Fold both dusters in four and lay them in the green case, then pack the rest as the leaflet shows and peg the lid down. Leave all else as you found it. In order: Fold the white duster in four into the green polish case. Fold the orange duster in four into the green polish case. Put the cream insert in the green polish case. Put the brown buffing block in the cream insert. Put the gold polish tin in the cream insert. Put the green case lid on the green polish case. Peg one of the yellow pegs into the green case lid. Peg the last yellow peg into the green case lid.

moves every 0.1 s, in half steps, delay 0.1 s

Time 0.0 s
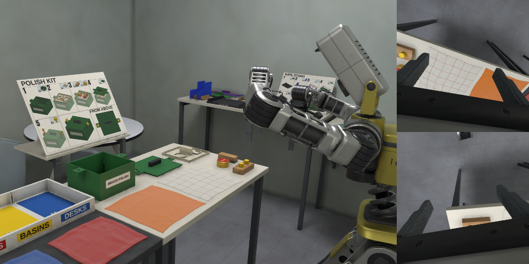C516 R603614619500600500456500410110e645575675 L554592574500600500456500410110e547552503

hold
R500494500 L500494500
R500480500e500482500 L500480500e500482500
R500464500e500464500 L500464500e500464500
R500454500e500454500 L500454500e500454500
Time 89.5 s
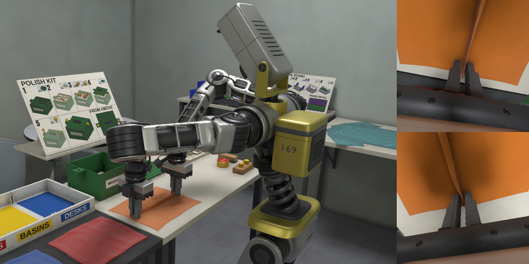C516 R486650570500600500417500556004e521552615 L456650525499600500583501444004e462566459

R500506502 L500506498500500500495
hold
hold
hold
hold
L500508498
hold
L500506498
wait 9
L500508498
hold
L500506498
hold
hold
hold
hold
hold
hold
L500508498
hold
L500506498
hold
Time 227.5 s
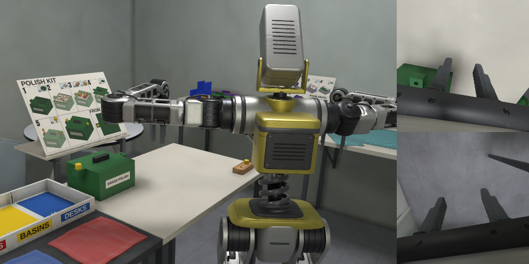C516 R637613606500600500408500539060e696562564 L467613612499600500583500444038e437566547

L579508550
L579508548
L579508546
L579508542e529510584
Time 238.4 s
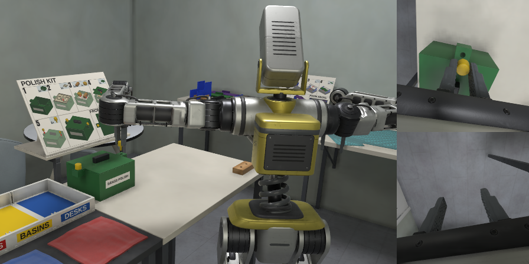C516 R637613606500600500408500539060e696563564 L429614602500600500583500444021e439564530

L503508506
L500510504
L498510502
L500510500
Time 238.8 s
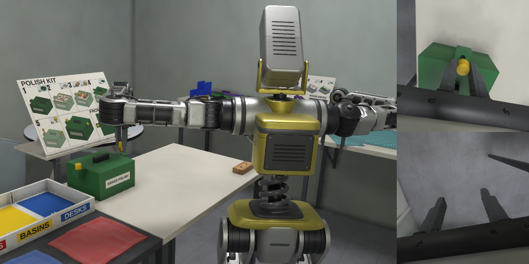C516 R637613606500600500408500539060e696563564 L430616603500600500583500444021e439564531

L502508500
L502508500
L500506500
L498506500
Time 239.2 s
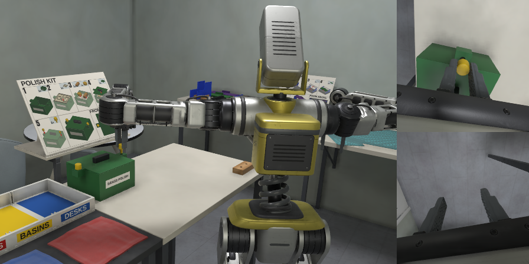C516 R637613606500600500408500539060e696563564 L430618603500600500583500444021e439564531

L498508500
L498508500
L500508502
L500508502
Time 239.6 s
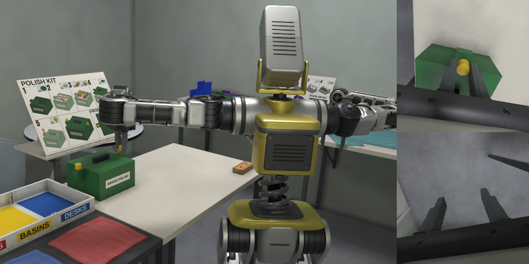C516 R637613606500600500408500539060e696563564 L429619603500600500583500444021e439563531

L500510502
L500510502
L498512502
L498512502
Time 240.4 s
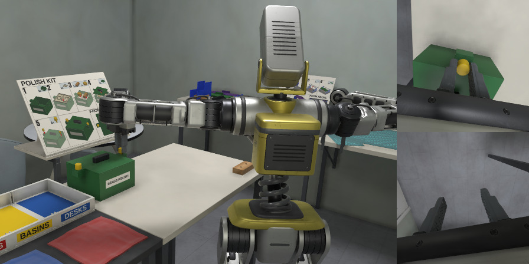C516 R637613606500600500408500539060e696563564 L429622603500600500583500445021e439563532

hold
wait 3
L500504502
L498508502
L498514502
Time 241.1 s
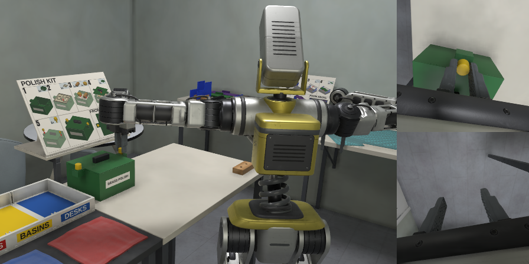C516 R637613606500600500408500539060e696563564 L429622603500600499583500445021e439563532

hold
hold
L500510502
L500512502
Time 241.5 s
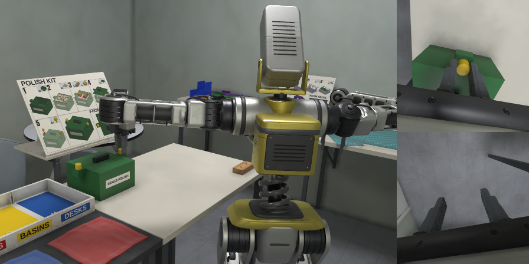C516 R637613605500600500408500539060e696563564 L429622603500600499583500445021e439563532

hold
L498510502
L498510502
L500512502
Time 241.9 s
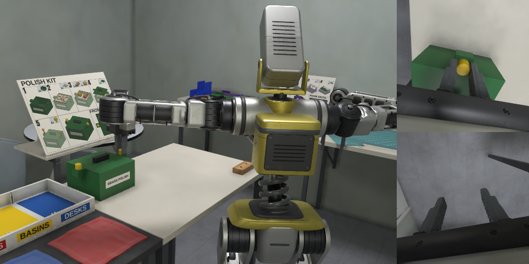C516 R637613605499600500408499539060e696563564 L429623603500600499583500445021e439563532

hold
hold
L498504502
L498506502
L498504502
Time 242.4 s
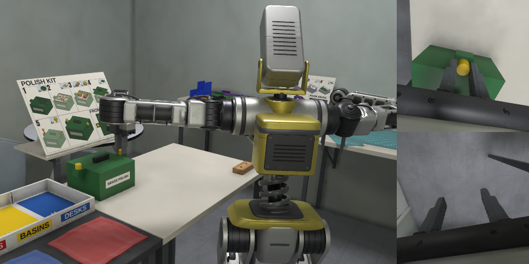C516 R637613605500600500408500539060e696563564 L429623603500600499583500445021e439563532

L500500500
hold
hold
hold
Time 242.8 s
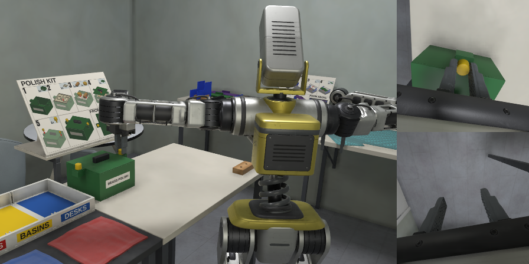C516 R637613606500600500408500539060e696563564 L429623603500600500583500445021e439563532

hold
hold
hold
L500498500
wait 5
L500498500500500500520
hold
hold
hold
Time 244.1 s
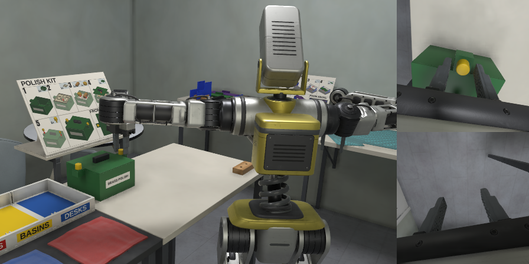C516 R637613606500600500408500539060e696563564 L429623603500600500583500445041e439563532

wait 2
L498484498500500500503
L498468498500502500508
L498460498
L500460502500502500509
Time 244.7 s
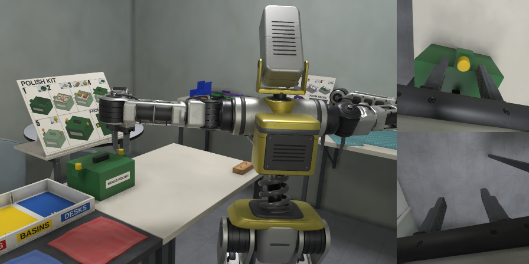C516 R637613606500600500408500539060e696563564 L429619603500600500583500444049e439563531

L511464507500500500500
L526468515500500500510
L543470526
L560470536500500500510
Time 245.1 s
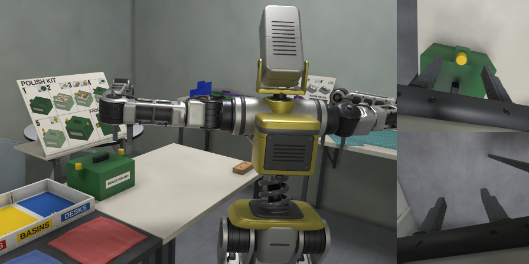C516 R637613606500600500408500539060e696563564 L431612604500600500583500444068e438563533

L572474541
L579478542500500500506
L576486539
L574494535500500498504
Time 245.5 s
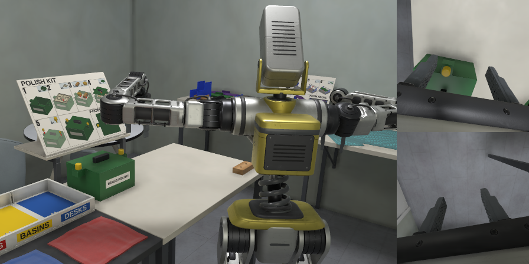C516 R637613606500600500408500539060e696563564 L448605613499600500583501444084e437566545

L576496533
L575496531500500500504
L575494531
L575496531500500500504
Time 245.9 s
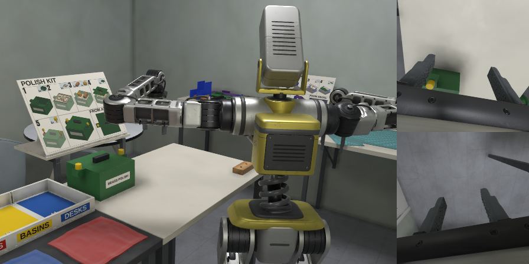C516 R637613606500600500408500539060e696563564 L464604619500600500583500444092e438568557

L575498531e510504563
L575498529500500500504
L575500527
L575502525500500498503
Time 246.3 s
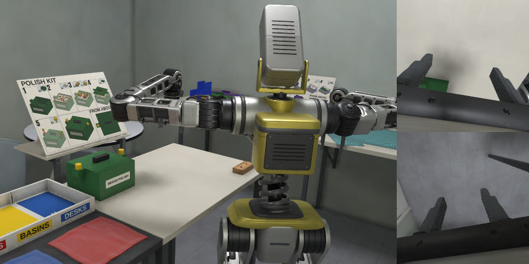C516 R637613606500600500408500539060e696562564 L479604625499600500583500444100e440569567

L571500525
L569496523500500500503
L565498522e528494555
L560500520500500500503
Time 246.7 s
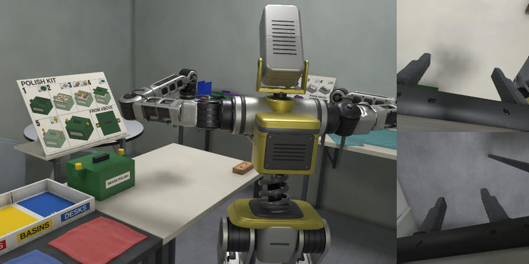C516 R637613606500600500408500539060e696563564 L494604630500600500583500444106e446571581

L556500518e525488544
L552500515
L543498512e521488530
L535498510
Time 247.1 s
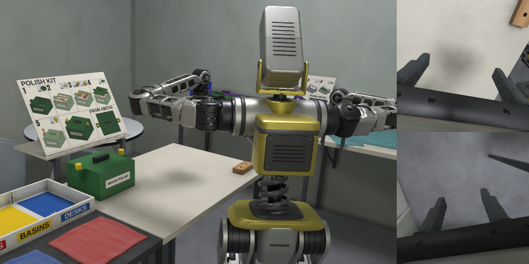C516 R637613606500600500408500539060e696564564 L506604633499600500583500444109e452568591

L521500506e509488511
hold
hold
hold
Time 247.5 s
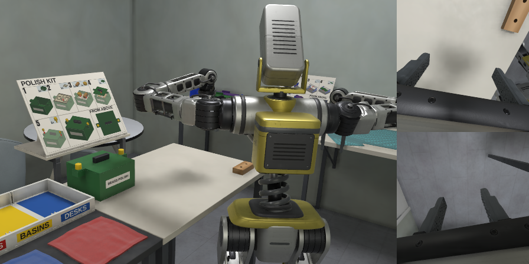C516 R637613606500600500408500539060e696562564 L511603635500600500583500444109e455566594

hold
hold
hold
hold
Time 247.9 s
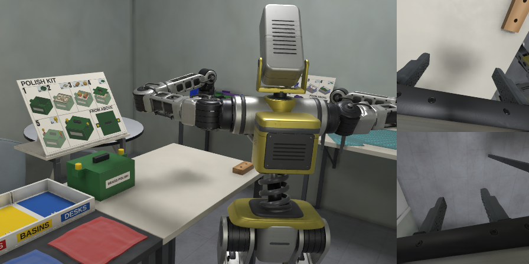C516 R637613606500600500408500539060e696562564 L511603635500600500583500444109e455566594

hold
hold
hold
hold
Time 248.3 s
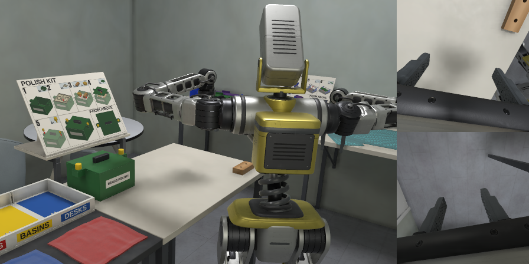C516 R637613606500600500408500539060e696562564 L511603635500600500583500444109e454566594

done
